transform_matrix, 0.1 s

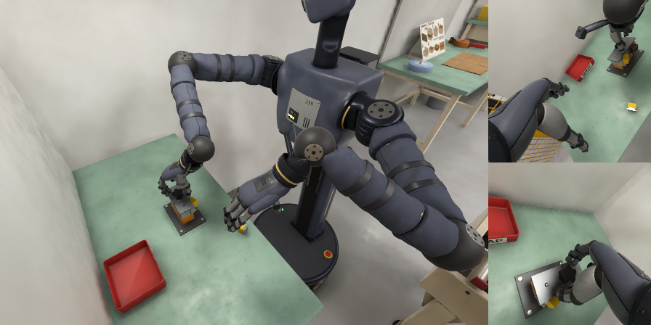R 563 -93 120, 1 1 -100, 64 -77 0, 55, tips 15 12 125, 24 82 125, 7 82 126, -10 40 66, -21 39 60. L 473 201 263, 0 0 -100, -91 42 0, 96, tips 15 12 123, 21 -106 124, 4 -106 125, -13 -107 122, -28 -104 102. Base. Camera 688 466 737, -43 -60 -68, -81 59 -1
right matrix: 0.768 0.640 0.011 0.563 0.640 -0.768 0.008 -0.093 0.014 0.001 -1.000 0.120; gripper: 0.055; thumb: 0.015 0.012 0.125; index: 0.024 0.082 0.125; middle: 0.007 0.082 0.126; ring: -0.010 0.040 0.066; little: -0.021 0.039 0.060
left matrix: -0.419 -0.908 0.003 0.473 -0.908 0.419 -0.003 0.201 0.002 -0.004 -1.000 0.263; gripper: 0.096; thumb: 0.015 0.012 0.123; index: 0.021 -0.106 0.124; middle: 0.004 -0.106 0.125; ring: -0.013 -0.107 0.122; little: -0.028 -0.104 0.102
base: 0.000 0.000 0.000

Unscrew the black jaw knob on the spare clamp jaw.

right matrix: 0.971 0.238 0.005 0.562 0.238 -0.971 0.002 -0.093 0.005 -0.001 -1.000 0.119; thumb: 0.015 0.011 0.124; index: 0.024 0.081 0.125
left matrix: -0.419 -0.908 0.002 0.473 -0.908 0.419 -0.004 0.201 0.003 -0.004 -1.000 0.262
